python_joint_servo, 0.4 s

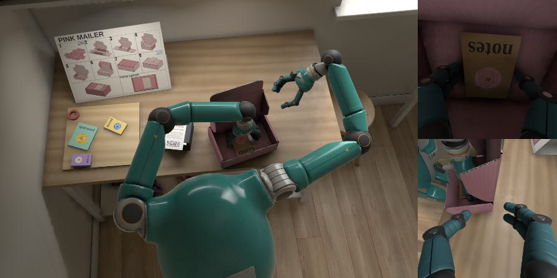R joints 24 88 26 91 131 -101 19, 415 -394 972, 0 70 -72, 100 1 0, 58, tips 0 -38 145, 12 37 147, -12 37 147. L joints 132 2 -87 75 102 -78 14, 349 -228 820, 0 -1 -100, -8 100 -1, 99, tips 0 59 145, 12 -57 147, -12 -56 147. Torso joints 366. Base. Camera -302 57 2286, 43 -9 -90, -27 -96 -3
right.servo_j([0.420, 1.538, 0.449, 1.592, 2.288, -1.755, 0.327])
right.gripper.move(0.058)
right.move_thumb(0.000, -0.038, 0.145)
right.move_index(0.012, 0.037, 0.147)
right.move_middle(-0.012, 0.037, 0.147)
left.servo_j([2.303, 0.043, -1.512, 1.314, 1.775, -1.356, 0.237])
left.gripper.move(0.099)
left.move_thumb(0.000, 0.059, 0.145)
left.move_index(0.012, -0.057, 0.147)
left.move_middle(-0.012, -0.056, 0.147)
torso.move(0.366)
base.move(0.000, 0.000, 0.000)

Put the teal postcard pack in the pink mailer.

right.servo_j([0.419, 1.536, 0.444, 1.593, 2.285, -1.752, 0.324])
left.servo_j([2.381, 0.096, -1.439, 1.357, 1.841, -1.426, 0.252])
left.move_middle(-0.012, -0.057, 0.147)
torso.move(0.368)
